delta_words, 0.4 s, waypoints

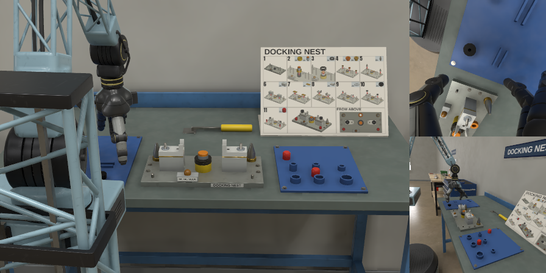R -254 660 1456, 1 100 0, -29 0 96, 117, tips 0 -74 176, 30 124 157, 0 66 178, -30 124 157. Base. Camera 750, 0 40 92, 100 1 0

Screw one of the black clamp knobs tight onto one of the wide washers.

R left 107 down 18 near 16 ccw 16 close 27t500513500i500501500m500483500r500500500 B500500500
